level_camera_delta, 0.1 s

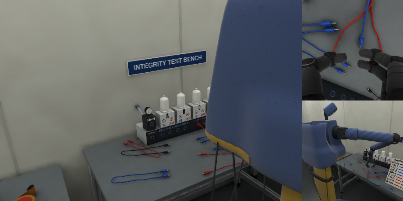R 358 722 1356, -11 99 8, -52 1 -86, 24, tips 0 -24 158, 15 23 160, -15 23 160. Base. Camera 799, -2 32 95, 100 6 0

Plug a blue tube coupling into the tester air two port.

R508502470499493501501t500500500i500500500m500500500 B500500500
